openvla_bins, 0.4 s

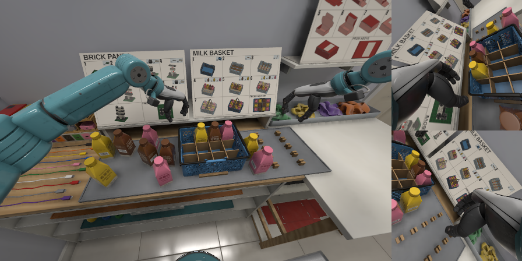R 362 -61 484, 0 72 69, -50 -60 62, 43, tips 15 18 125, 21 76 125, 4 76 125. L -73 -58 515, -1 69 72, -75 47 -46, 46, tips 15 -16 124, 21 -77 125, 4 -78 125. Camera 514, 0 -72 -69

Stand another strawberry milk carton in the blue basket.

128 128 128 128 128 128 115 128 128 128 128 128 128 128 128 128 63 131 126 123 136 134 123 128 128 128 128 128 128 128 128 128
